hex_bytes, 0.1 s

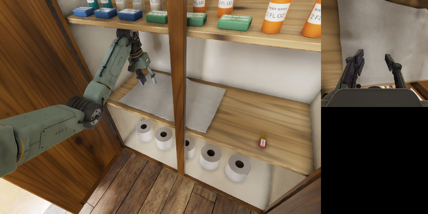R -113 501 690, 20 98 0, 89 -18 -42, 57. Camera 563, -7 71 70, 99 10 0

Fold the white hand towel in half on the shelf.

80972B81F87D7CE8277E1
